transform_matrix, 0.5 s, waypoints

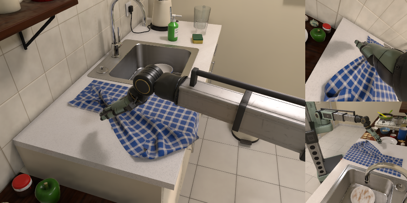R 482 -627 987, -4 7 -100, 49 -86 -9, 29, tips 57 104 74, 27 143 97, 4 153 102, -18 145 98. Camera 680 -18 1564, -36 -72 -60, -89 45 0
matrix: 0.868 0.494 -0.043 0.482 0.496 -0.865 0.075 -0.627 0.000 -0.086 -0.996 0.987; gripper: 0.029; thumb: 0.057 0.104 0.074; index: 0.027 0.143 0.097; middle: 0.004 0.153 0.102; ring: -0.018 0.145 0.098

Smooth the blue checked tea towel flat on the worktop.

matrix: 0.883 0.467 -0.040 0.450 0.469 -0.880 0.077 -0.643 0.001 -0.087 -0.996 0.931; thumb: 0.058 0.103 0.074; index: 0.027 0.143 0.096; ring: -0.018 0.145 0.097
